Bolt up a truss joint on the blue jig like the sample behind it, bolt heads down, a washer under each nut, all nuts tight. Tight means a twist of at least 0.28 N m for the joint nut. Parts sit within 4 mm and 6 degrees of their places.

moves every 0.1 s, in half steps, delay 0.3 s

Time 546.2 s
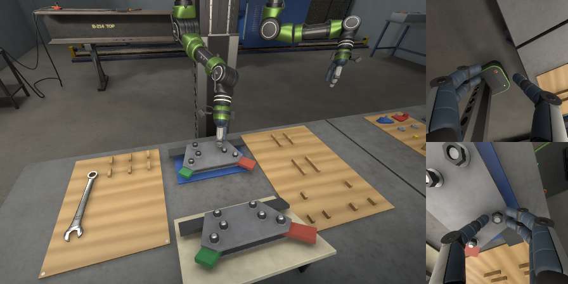C539 R512620401503600498513502599028t500477646i512523646m488522647e473545493 L649592487500600501469501405055t500537646i512465646m488464646e574545534

hold
hold
hold
hold
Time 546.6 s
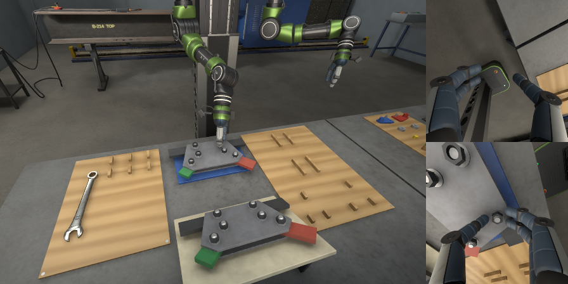C539 R512620401503600498513502599028t500477646i512522646m488522647e473545493 L649592487500600501469501405055t500537646i512465646m488464646e574545534

hold
hold
hold
hold
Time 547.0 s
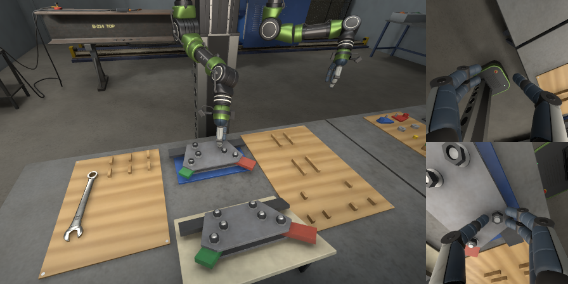C539 R512620401503600498513502599028t500477646i512522646m488522647e473545493 L649592487500600501469501405055t500537646i512465646m488464646e574545534

hold
hold
hold
hold
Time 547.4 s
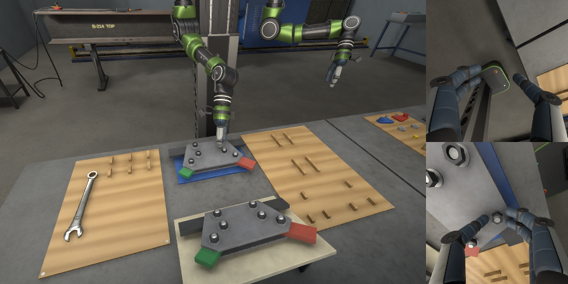C539 R512620401503600498513502599028t500477646i512522646m488522647e473545493 L649592487500600501469501405055t500537646i512465646m488464646e574545534

hold
hold
hold
hold
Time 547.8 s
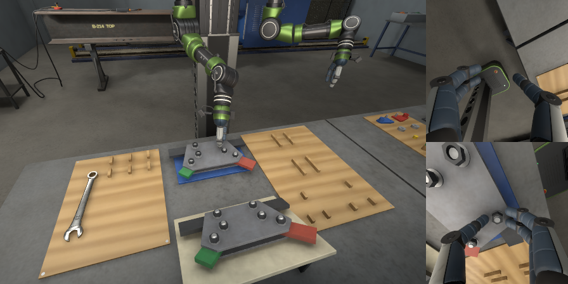C539 R512620401503600498513502599028t500477646i512522646m488522647e473545493 L649592487500600501469501405055t500537646i512465646m488464646e574545534

hold
hold
hold
hold
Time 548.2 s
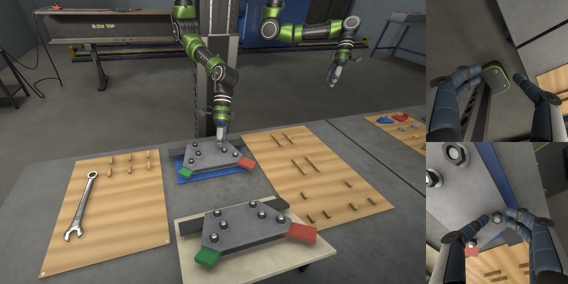C539 R512620401503600498513502599028t500477646i512522646m488522647e473545493 L649592487500600501469501405055t500537646i512465646m488464646e574545534

hold
hold
hold
hold
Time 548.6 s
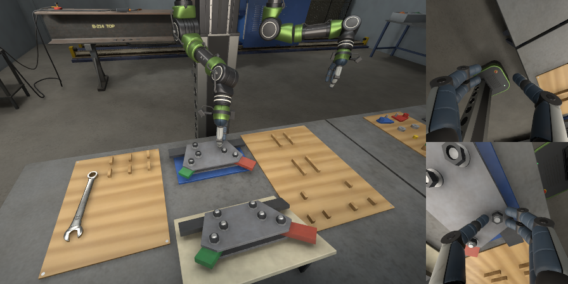C539 R512620401503600498513502599028t500477646i512522646m488522647e473545493 L649592487500600501469501405055t500537646i512465646m488464646e574545534

hold
R498500499498512499500t500504500i500497500m500497500
R498500499500524497500t500510500i500489500m500490500
R498502499500530497500t500512496i500492498m500491497
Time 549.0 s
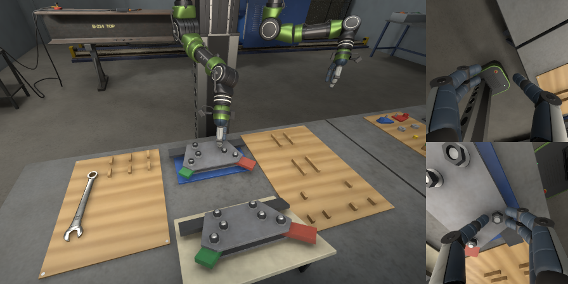C539 R512620401503600498513502599028t500477646i512522646m488522647e473545493 L649592487500600501469501405055t500537646i512465646m488464646e574545534

R498504499500534497500t500527486i500479492m500478491
R499504502502562497500t500538473i500470484m500469483
R499500504504598495500t500538471i500468482m500468482
R499500504502628494500t500537472
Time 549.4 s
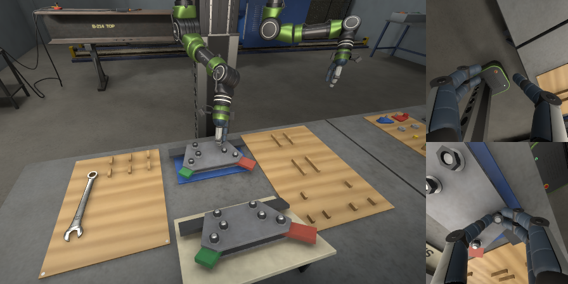C539 R512621400504600497524502597011t500486644i512515645m488514645e474545493 L649592487500600501469501405055t500537646i512465646m488464646e574545534

R499498504502644494500i500469483
R499498504502650494500t500537473
R499498504502652494500
R500500503504654495500
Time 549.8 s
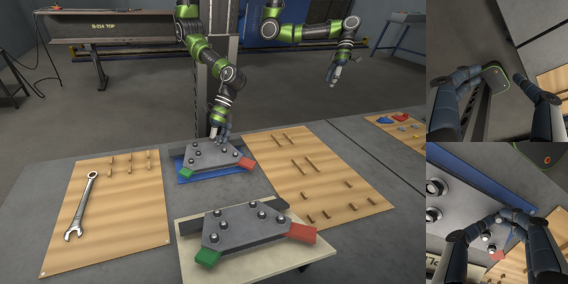C539 R512621400506600498569498573007t500488643i512513644m488512645e477544488 L648592486500600501469501405055t500537646i512465646m488464646e574545534

R502500504504654495500
R503498502504652495500
R503498502505652494500
R504498501506652492500t500535475i500469482
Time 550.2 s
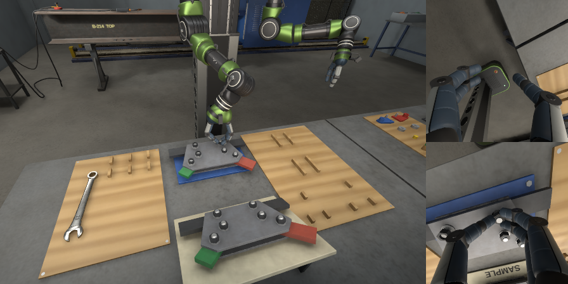C539 R512621401507600494600493499006t500489642i512513644m488511645e483541477 L648592487500600501469501405055t500537646i512465646m488464646e574545534

R506498499506652492500
R504500498506652492500
R505500496506652492500
R504500495505654489500
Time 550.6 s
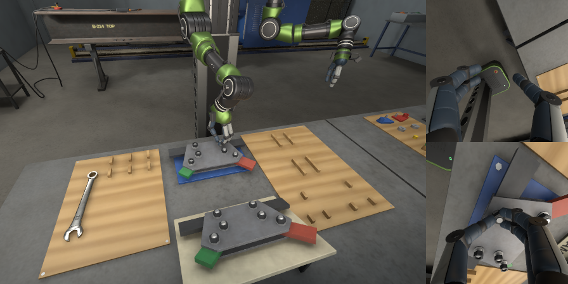C539 R512621402504600491558490419005t500489642i512513645m488511645e485537467 L649592487500600501469501405055t500537646i512465646m488464646e574545534

R502500494505654489500
R501500496504654488500
R501500496504654488500
R498500496504654488500
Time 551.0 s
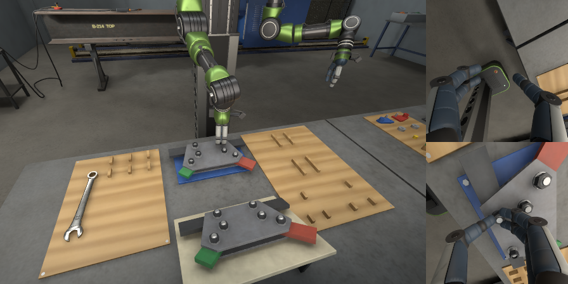C539 R513621402500600491491491401005t500489642i512512645m488512645e482537466 L649592487500600501469501405055t500537646i512465646m488464646e574545534

R498500496502646487500t500535476m500468481
R497500498502608487500
R496500499500564490500
R496500499500530493500
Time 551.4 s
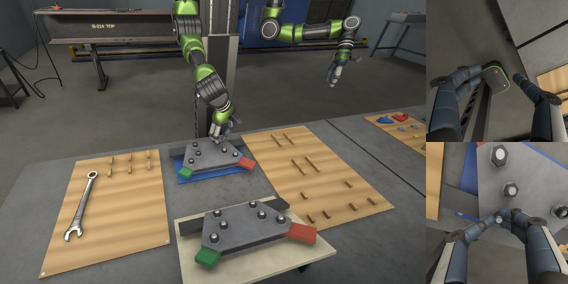C539 R513621401497600493421494440006t500488642i512511645m488512645e477540473 L649593487500600501469501405055t500537646i512465646m488464646e574545534

hold
hold
hold
R494502501499546494500
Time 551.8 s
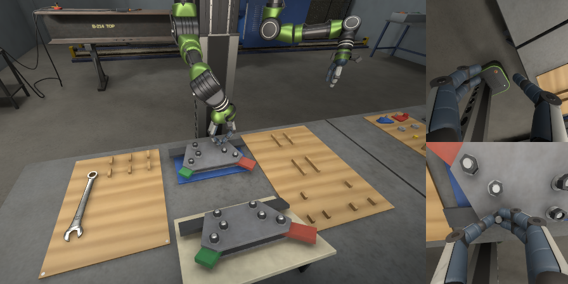C539 R513621401498600495404497472006t500488643i512511645m488512645e475542480 L649592487500600501469501405055t500537646i512465646m488464646e574545534

R494502498500584493500
R494502501499582492500
R494502501497554493500
R494502501499526494500
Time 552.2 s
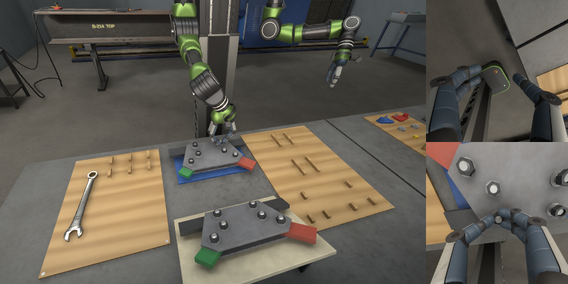C539 R513621401498600495402497483006t500488643i512511645m488512645e474543480 L649593487500600501469501405055t500537646i512465646m488464646e574545534

hold
R494500501
hold
hold
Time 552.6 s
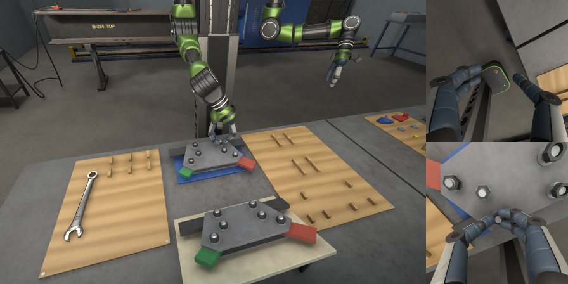C539 R513621401499600496401499512006t500488643i512510644m488511645e473544486 L649592487500600501469501405055t500537646i512465646m488464646e574545534

R494500501498546496500
R494500501499584494500
R494500501499582494500
R496500502499554494500
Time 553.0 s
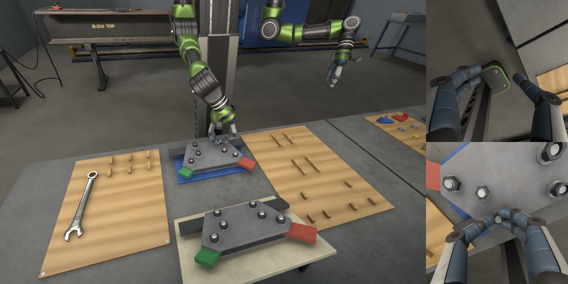C539 R513621401499600496401500514006t500488643i512510644m488511645e473544486 L649592487500600501469501405055t500537646i512465646m488464646e574545534

Rt500537474m500472483
hold
hold
hold
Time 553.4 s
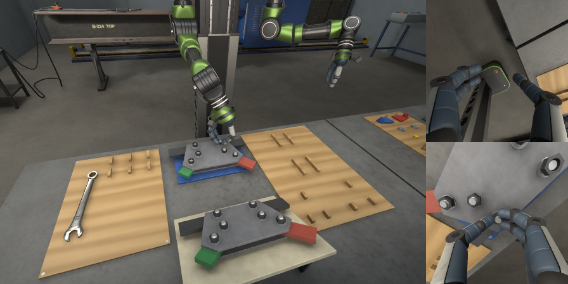C539 R513621401500600497414501551005t500487643i512510644m488509644e472545491 L649592487500600501469501405055t500537646i512465646m488464646e574545534

hold
hold
hold
hold
hold
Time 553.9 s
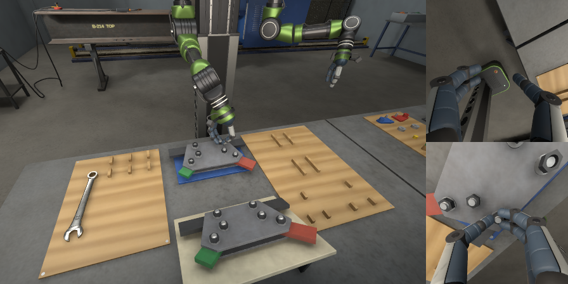C539 R513621401500600497415502552005t500487643i512510644m488510644e472545491 L649592487500600501469501405055t500537646i512465646m488464646e574545534

R496500502500536497500
R495500504500574497500
R496500502501580496500
R496500502500556497500
R498500503
hold
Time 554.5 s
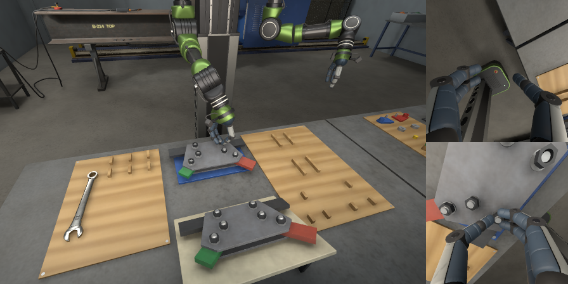C539 R513621400500600497423502564005t500487643i512509644m488510644e472545493 L649592487500600501469501405055t500537646i512465646m488464646e574545534

R498500503498506499500
hold
hold
R498498503t500535476i500474484m500472484
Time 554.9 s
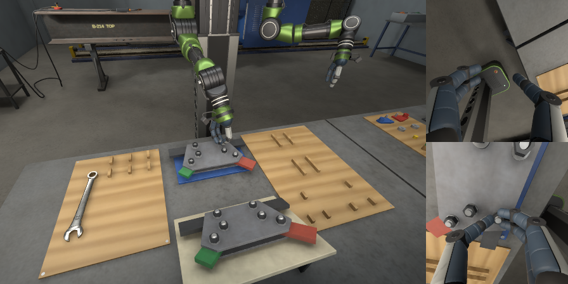C539 R513621400500600497440502580005t500487643i512510644m488510644e471545494 L649592487500600501469501405055t500537646i512465646m488464646e574545534

R498492503498498499500t500519491i500486494m500486494
R498484503500490500500t500499500i500500501m500500501
R496484505499460502500t500499500i500502500m500502500
R498486503498424503500t500498499i500503499m500503499
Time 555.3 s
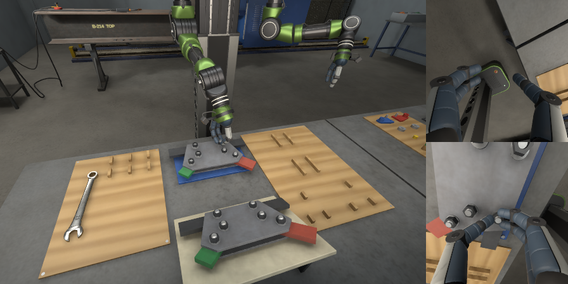C539 R513621400501600497441503581005t500487643i512510644m488510644e471545495 L649592487500600501469501405055t500537646i512465646m488464646e574545534

R499490502496392505500t500498499i500503499m500503499
R500496500496370505500t500495500i500506501m500506501
R501498498496358505500t500493502i500507502m500507502
R501498498496352505500t500492502i500507502m500506502
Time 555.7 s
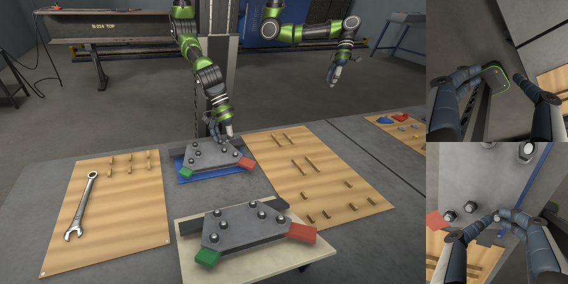C539 R512619401500600497428502570011t500484644i512512644m488512644e471545494 L649592487500600501469501405055t500537646i512465646m488464646e574545534

R501498498496350505500t500497501m500504501
R502496501498350506500i500503501m500503501
R500496503498350506500
R499496504500348507500
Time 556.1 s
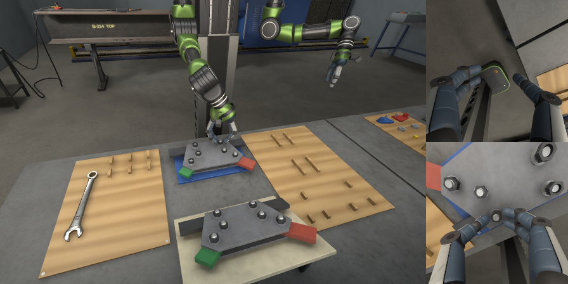C539 R512619401498600495400498504025t500477645i512519646m488519646e473544486 L649592487500600501469501405055t500537646i512465646m488464646e574545534

R498498503499350509500
R499498502500350510500
R499498502500350510500
R499496502500350510500
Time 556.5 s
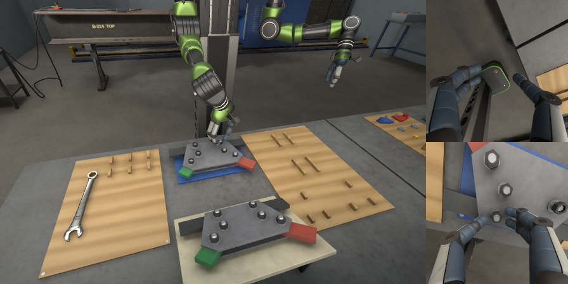C539 R513619401500600491429494430028t500476645i512521647m488522647e476541474 L649592487500600501469501405055t500537646i512465646m488464646e574545534

R498496503497350510500
R498498503497350510500
R498498503497350510500
R498498503497350510500
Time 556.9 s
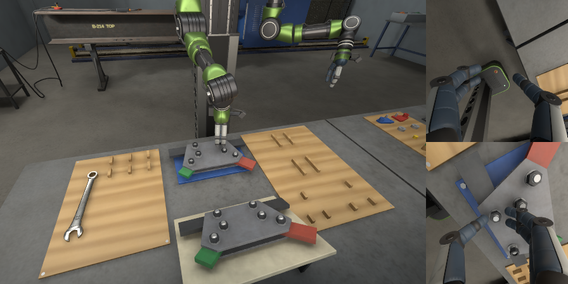C539 R512619401503600491504491400028t500476645i512522647m488522647e482537466 L649592486500600501469501405055t500537646i512465646m488464646e574545534

R498498503496350512500
R498498503496350512500
R498502503497370510500
R498508503497400508500
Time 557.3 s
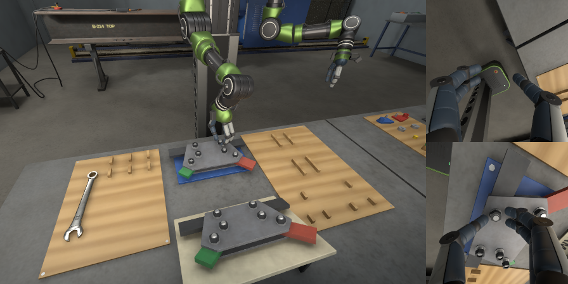C539 R513619401506600492582491443028t500476645i512522647m488522647e486538470 L649592487500600501469501405055t500537646i512465646m488464646e574545534

R497510500496436505500
hold
hold
Rt500500501
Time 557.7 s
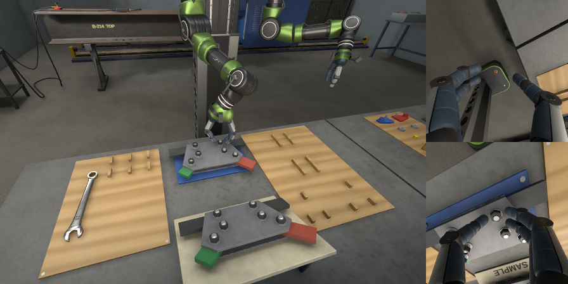C539 R512620401505600495600495507028t500476645i512522647m488522647e484541477 L649592487500600501469501405055t500537646i512465646m488464646e574545534

hold
hold
hold
hold
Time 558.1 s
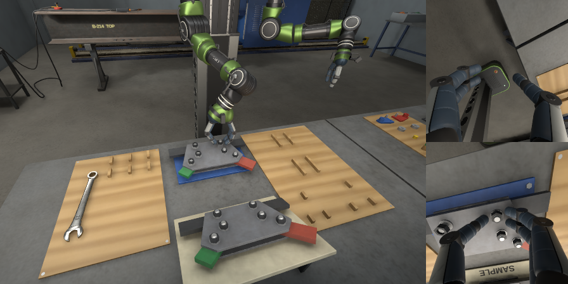C539 R512620401505600494599496517028t500477645i512522647m488522647e483541478 L649592487500600501469501405055t500537646i512465646m488464646e574545534

hold
hold
hold
hold
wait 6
